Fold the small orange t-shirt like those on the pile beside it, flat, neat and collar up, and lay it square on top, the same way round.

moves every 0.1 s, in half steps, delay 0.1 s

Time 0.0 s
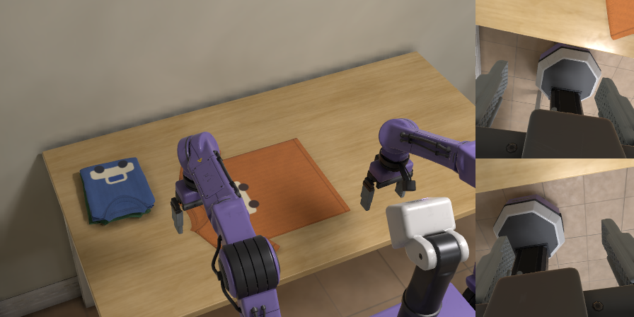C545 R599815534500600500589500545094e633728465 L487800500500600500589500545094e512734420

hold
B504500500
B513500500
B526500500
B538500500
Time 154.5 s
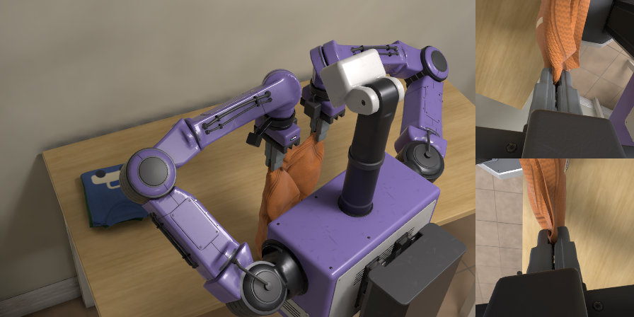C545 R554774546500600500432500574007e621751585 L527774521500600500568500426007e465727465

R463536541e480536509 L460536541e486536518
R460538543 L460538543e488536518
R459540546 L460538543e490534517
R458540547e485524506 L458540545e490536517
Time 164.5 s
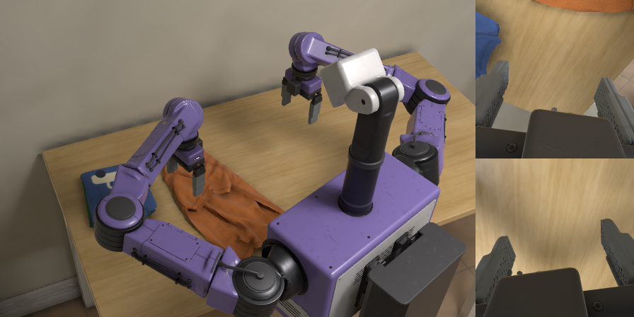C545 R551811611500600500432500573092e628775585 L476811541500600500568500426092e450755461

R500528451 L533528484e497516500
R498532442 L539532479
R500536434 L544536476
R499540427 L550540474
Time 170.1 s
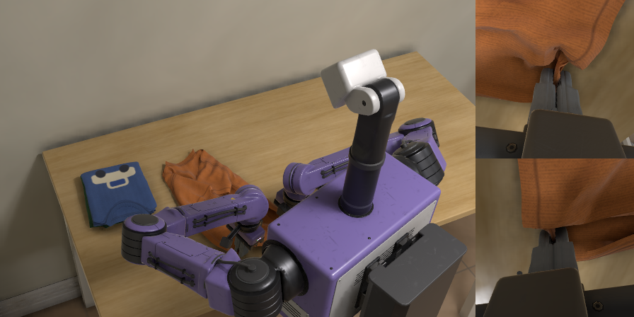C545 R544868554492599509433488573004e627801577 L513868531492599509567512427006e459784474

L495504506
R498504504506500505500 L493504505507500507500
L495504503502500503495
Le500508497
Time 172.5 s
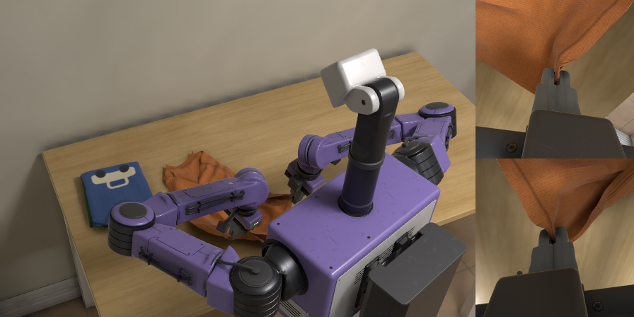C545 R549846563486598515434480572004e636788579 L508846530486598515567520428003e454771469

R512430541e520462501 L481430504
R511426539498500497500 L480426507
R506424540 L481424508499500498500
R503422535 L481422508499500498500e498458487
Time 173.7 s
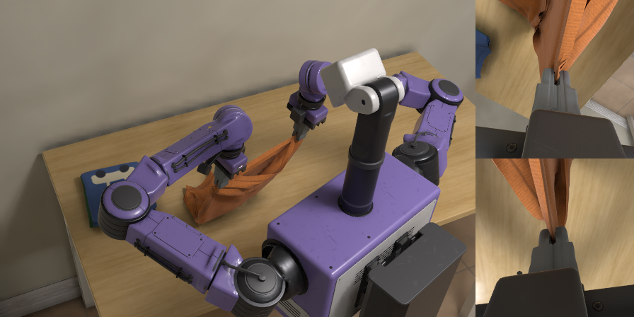C545 R548804582489599511433484573004e635773582 L497804536489599511567516428003e453749463

R482412533499500498500e456474517 L476412522e514462500
R480414531e456470514 L478414521497500500500e515466504
R481414528e461456511 L479414519e518464504
R483418524e466448507 L481418518
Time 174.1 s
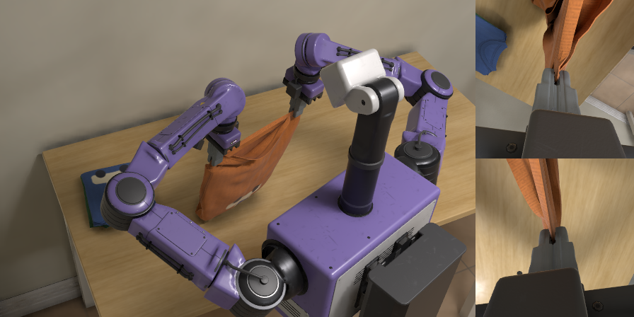C545 R545789587490599510433486573004e628769585 L494789540490599511567514427003e455742463

R485420520 L482420516
R486422518502500499500 L483422514
R487426516e479444498 L483426514
R487428516e479442495 L483428514
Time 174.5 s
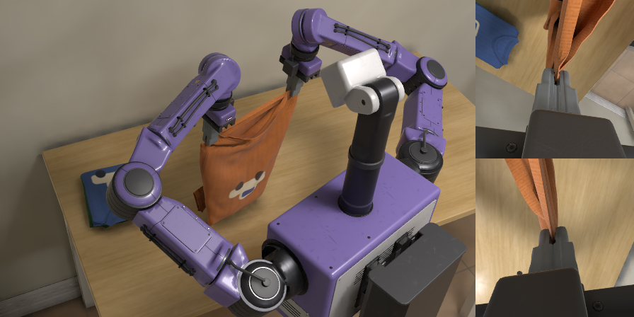C545 R542775591490599510433486573004e623760586 L491775543490599510567514427003e459736463

R487430516e486438490 L485432513
R488434514e483442490 L486434512
R489436513e484444487 L488436511
R491440511e485446486 L490440510
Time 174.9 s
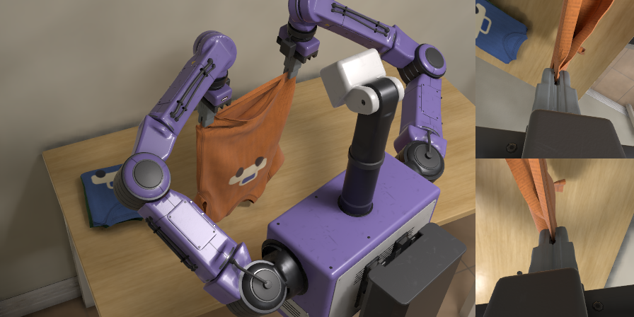C545 R539763593490599510433486573004e619749585 L488763546490599510567514427003e463730464

R491442511e484448484 L490444510
R491446511e487450482 L490446510
R493450510e489452481 L489450508
R494454509e491454480 L490452507
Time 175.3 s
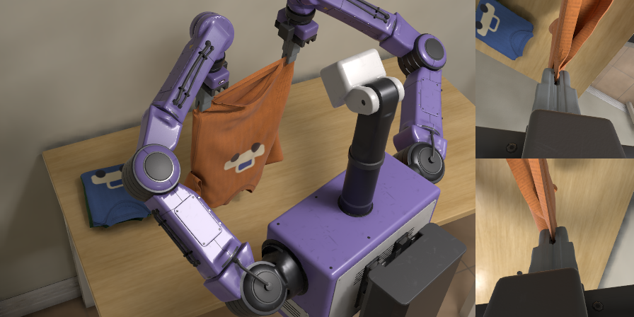C545 R538753595490599510433486573004e616740582 L486753548490599510567514427003e467726466

R494456509e491456480 L490456507
R495460506 L493458507
R495464506 L495464506
R496476505 L495476503
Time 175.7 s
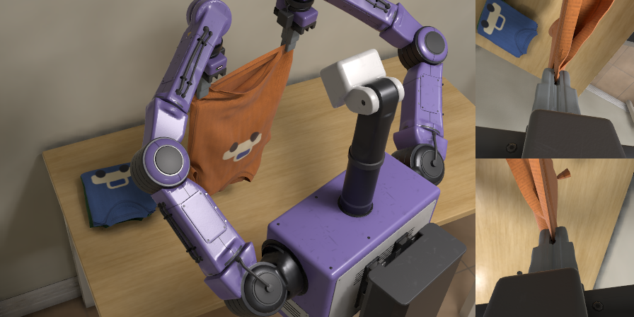C545 R537745596490599510433486573004e614732579 L485745549490599510567514427003e471723468

hold
hold
hold
hold
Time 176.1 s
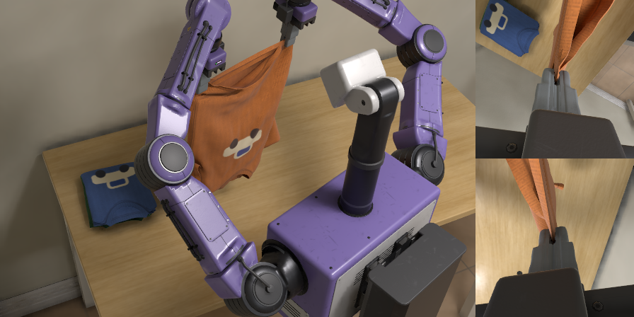C545 R536743597490599510433486573004e613730578 L485743549490599510567514427003e473721468

hold
hold
hold
hold
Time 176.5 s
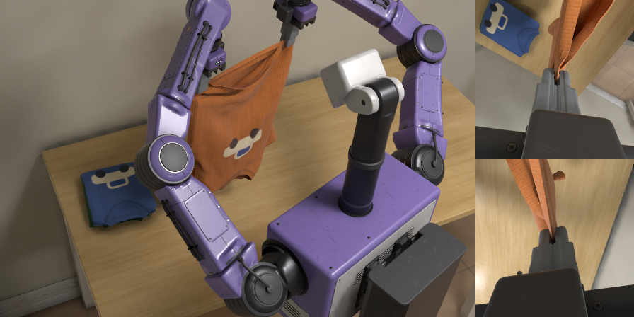C545 R536743597490599510433486573004e613730578 L485743549490599510567514427003e473721468

hold
hold
hold
hold
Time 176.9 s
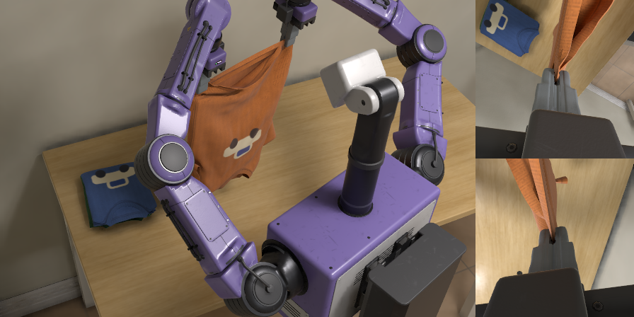C545 R536743597490599510433486573004e613730578 L485743549490599510567514427003e473721468

hold
hold
hold
hold
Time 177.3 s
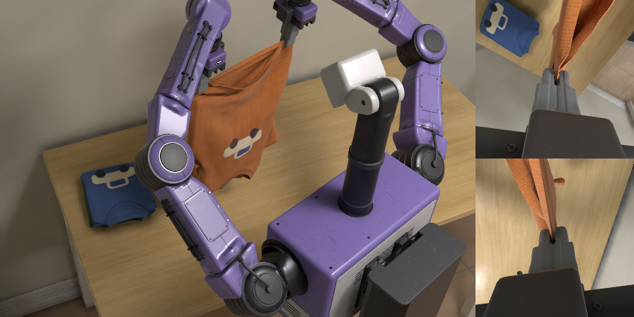C545 R536743597490599510433486573004e613730578 L485743549490599510567514427003e473721468

hold
hold
hold
hold
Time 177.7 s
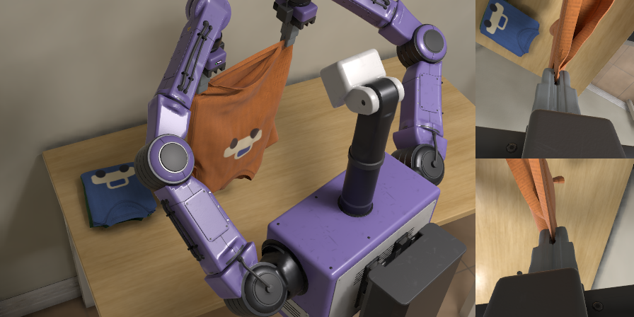C545 R536743597490599510433486573004e613730578 L485743549490599510567514427003e473721468

hold
hold
hold
hold
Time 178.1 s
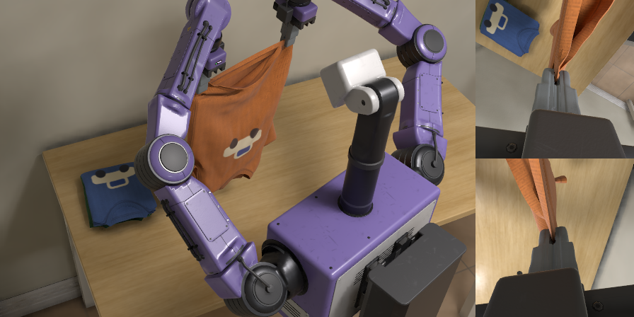C545 R536743597490599510433486573004e613730578 L485743549490599510567514427003e473721468

hold
hold
hold
hold
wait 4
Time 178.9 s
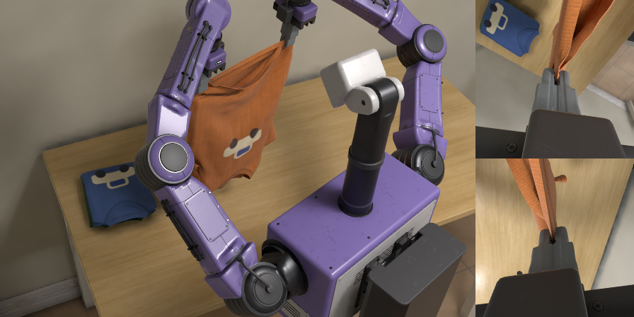C545 R536743597490599510433486573004e613730578 L485743549490599510567514427003e473721468

hold
hold
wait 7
R497502500 L498500497 B500500499
L497500495 B500500497
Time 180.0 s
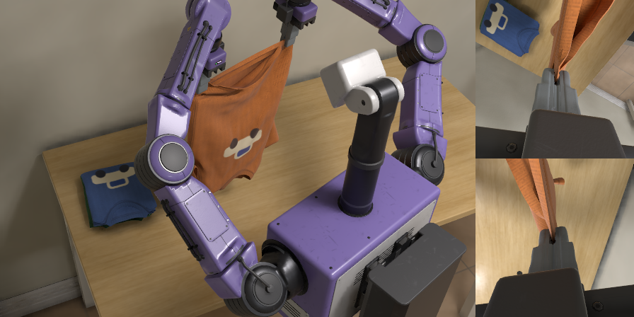C545 R536743597490599510433486573004e613730578 L485743549490599510567514427003e473721468

R496500498 L495500493500498500500 B500500494
R494500499500498500500 L494502495 B500500492
R492500499 L493500493 B500500490
R488502496500496500500 L490500490500496500500 B500500488
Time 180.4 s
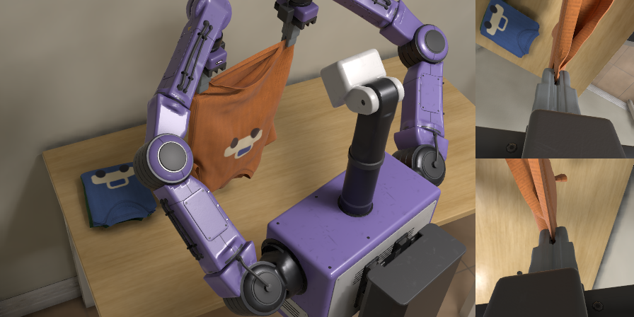C545 R537743597490599510433486573004e614730577 L485743550491599511567514427003e473721469

R482502496 L488500486 B500500486
R477502495500496500500 L484502484498494501500 B500500484
R473500492500494500500 L482502481498494501500 B500500483
R469500490500492500500 L477500477498494501500e483502483 B500500482
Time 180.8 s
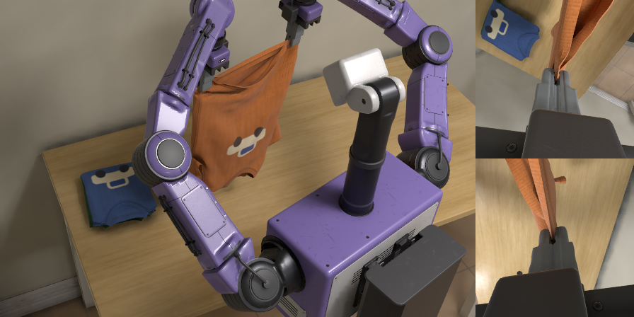C545 R540743598490599510435486575004e616730576 L487743552491599511565514426003e472721471

R464502491500492500500 L475500476500492500500 B500500480
R461502491500492500500 L473500472500492500500 B500500479
R456502490500492500500 L472500471500490500500 B500500478
R455500488500490500500 L471500469498490501500 B500500477
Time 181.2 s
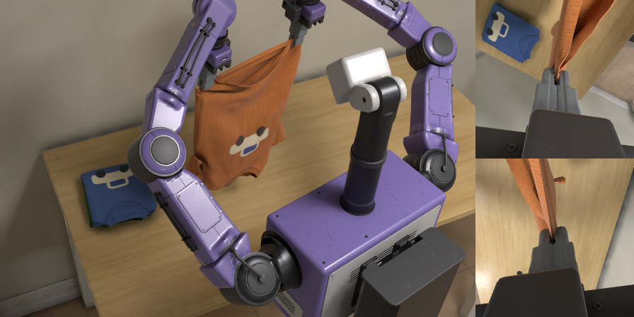C545 R542743598491599510436486575004e618729573 L488743553491599511564514425003e469721473

R452502488502490499500e455502502 L468500469498490501500 B500500476
R450502489502490499500 L467500467498490501500 B500500475
R447502488500490500500 L464498467500490500500 B500500475
R445502488500488500500 L463500465500488500500 B500500475
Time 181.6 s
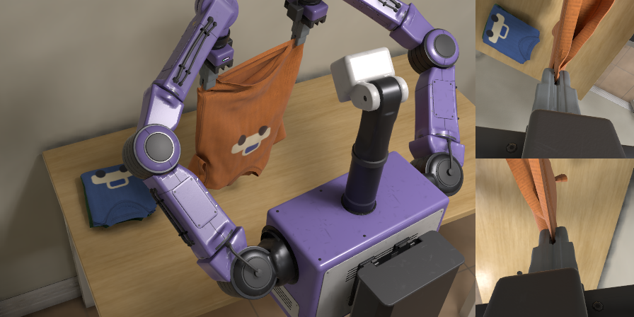C545 R543743599491599511437486576004e618729570 L489743553491599511564514424003e466721475

R444500486501488502500 L462500463498488501500e476504466 B500500475
R444500486501488502500 L463500462498488501500 B500500475
R444502486500488500500 L463498462498488501500 B500500476
R444502486500488500500 L463498465498488501500 B500500477
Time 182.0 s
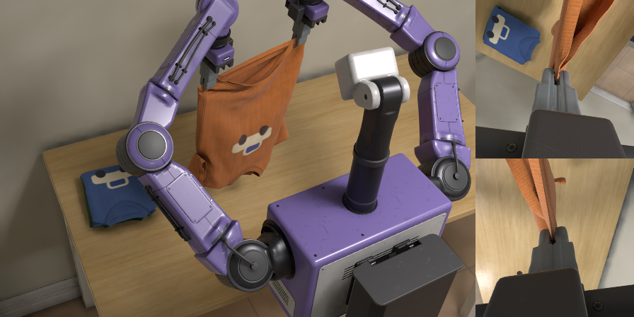C545 R544743599491599511437486576004e618728567 L489743554491599511563515424003e463721477

R444502486500488500500e449504497 L462500463498490501500 B500500477
R446500487501488502500e453506499 L463500465500490500500 B500500477
R447502488500488500500e452506498 L466500466500490500500 B500500479
R450502489500490500500e454504494 L467500467500490500500 B500500480
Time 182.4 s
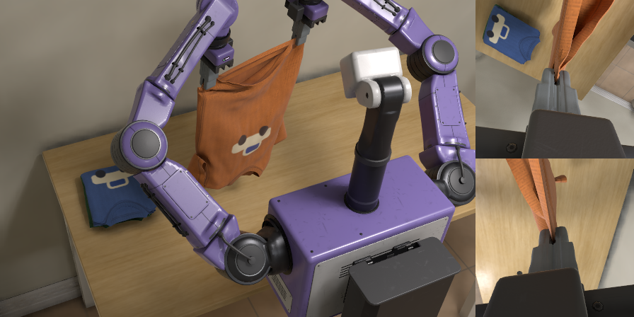C545 R543743599491599510437486576004e616728563 L489743554491599511563515424003e460722478

R450502489502490499500e453502492 L467500467497490500500 B500500481
R453502489503490500500 L469500470497490500500 B500500483
R456502490500490500500 L470498472498490501500 B500500485
R459502490500492500500 L471500474498490501500 B500500487
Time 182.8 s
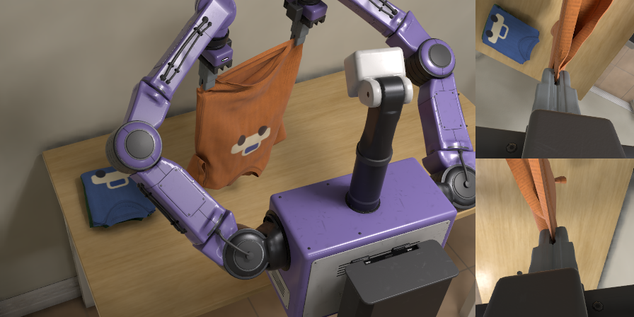C545 R542743598491599511436486576004e613728560 L489743553491599511564514424003e458722479

R464502491500492500500 L475498476500492500500 B500500488
R467500492 L479500478500494500500 B500500490
R473500492501494502500 L482500481500494500500 B500500492
R477500495500494500500 L484500484 B500500494
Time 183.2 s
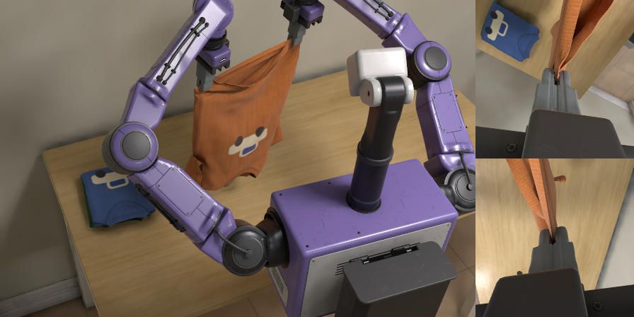C545 R540743598491599510435486575004e611728557 L487743552491599511565514425003e456723478

R479502495 L485498486498496501500
R483502497500496500500 L489500488
R486502498 L490500490498496501500
R490502497 L494500492
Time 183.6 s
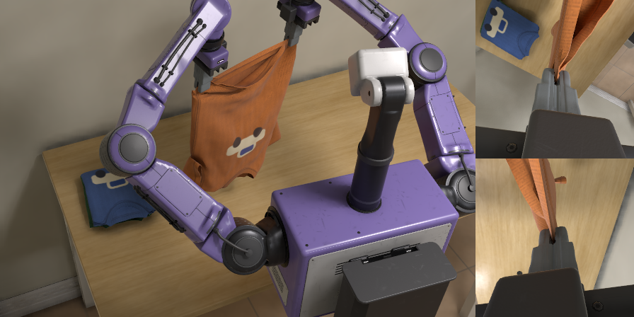C545 R538743597491599510434486574004e608728555 L486743551491599511566514426003e455723477

R494500499 L497498495
hold
hold
L499500498
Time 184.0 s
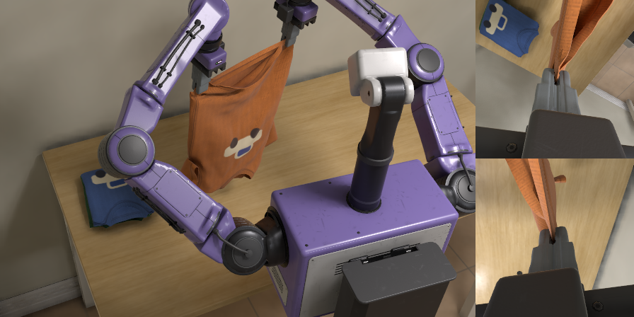C545 R537743597490599510433486573004e606728555 L485743550491599510567514427003e455723476

hold
R500502500
hold
R503502500 L500500500
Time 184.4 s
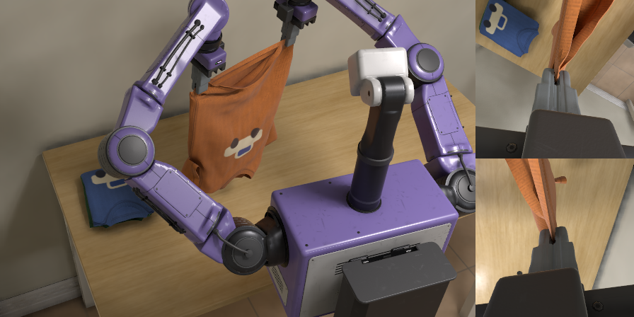C545 R537743597490599510433486573004e606728555 L485743549491599510567514427003e455723476

hold
hold
R506500508503502500500 L500500514501504502500
R511500519505506504500 L500500527505506504500
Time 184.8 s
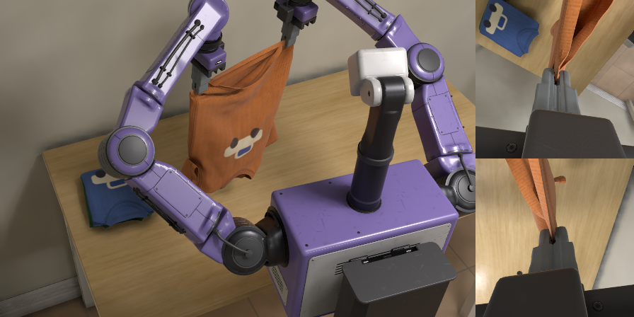C545 R537743597490599510433486573004e607728555 L485743549491599510567514427003e455723476

R517502527506508505500 L500500542506510505500
R520504535506510505500 L500500549507510507500
R522504538507512507500 L501500556507512507500
R525502541510512507500 L500500562509512509500
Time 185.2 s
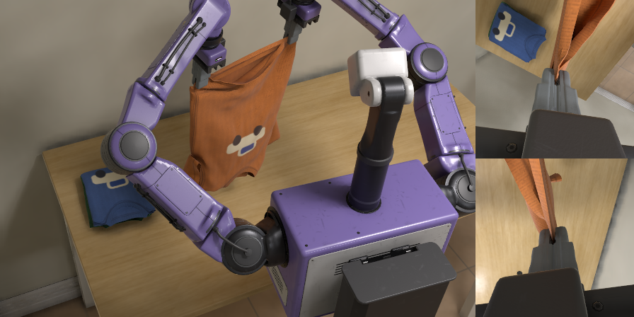C545 R539743601488598513437482575004e609729556 L485743555489598513563517425003e456723480

R526502543510514507500 L498502566511514509500e511516546
R525502546512514506500 L498502570511514509500e510520549
R525504549513514508500 L498502573514514510500e510524549
R521504551514514510500 L497502576514514510500
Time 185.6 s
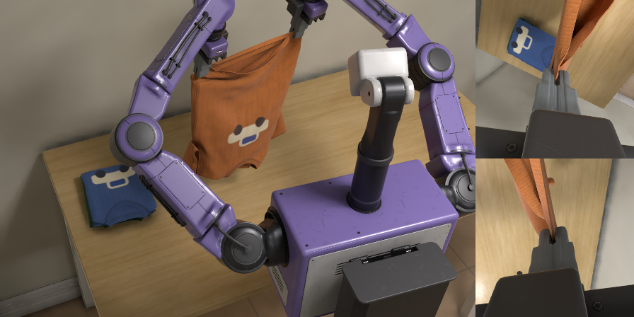C545 R543743608486597520444475579004e614730558 L485743566486597520557524421003e458725488

R521504554514514510500 L497504578515514511500
R519502555514514510500 L496504581517514510500
R518502556516514508500 L495504582517514510500
R516504557516514508500e516518513 L493502583517514510500e518528546
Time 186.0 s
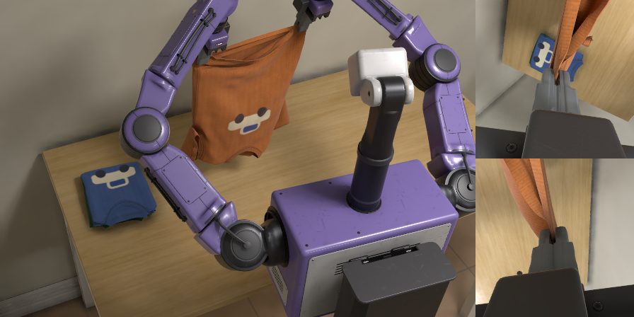C545 R546744616482594529452466581004e618732560 L484744580483594529549533419003e461729496

R513504560519514509500e512520514 L490504583517514510500
R508506560519512509500 L490504583520512511500
R507506561519512509500 L487506583520510511500
R504506561520510508500 L488504580520510511500
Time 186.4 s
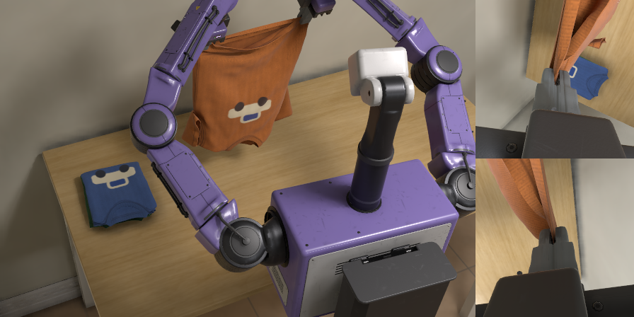C545 R548744626480590539460456580004e619734562 L483744594481590539540543419003e464733504

R503504559520510508500 L487504578520510511500
R500504559520508508500 L488504577521508509500
R500506559519508509500 L487504575520508508500e520524528
R500508559519508509500 L486504574520508508500e520524528
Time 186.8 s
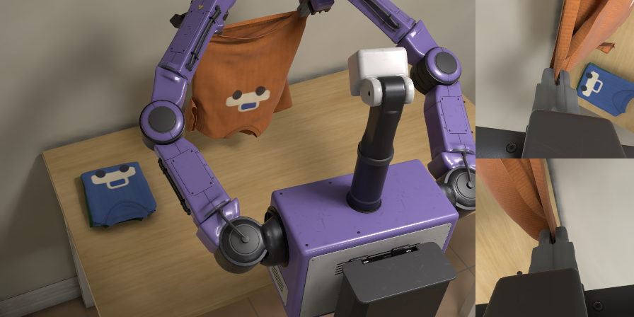C545 R548745636478584550467446577004e619736563 L482745607479584549533554422003e468736509

R499508557519508506500 L487506571519506509500
R497506554519508506500 L485506569519506509500
R495506552518506504500 L485506562519504509500
R496506550516506506500 L485504558517504507500
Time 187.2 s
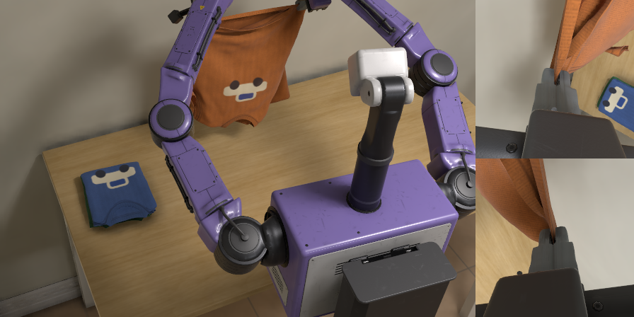C545 R548746646477578559472437572004e618738563 L480746620478578559528563427003e473739514

R494508546516504506500 L487504554517504507500
R494506543516504506500e490518507 L485506552516504506500
R495506541515504504500 L486506546515502507500
R493506539513502505500 L486504542513502505500
